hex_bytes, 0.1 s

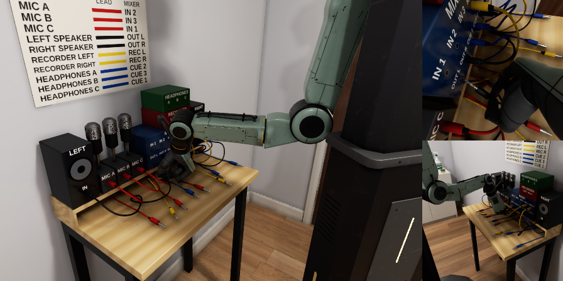R -156 494 817, -63 78 -3, 59 50 64, 0, tips 22 46 128, 25 65 131, 8 54 76, -14 52 67. Base. Camera 539, 1 39 92, 100 -2 0

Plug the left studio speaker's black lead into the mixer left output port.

8117F6815800800800FED800800800800800800800800800800800800800800800
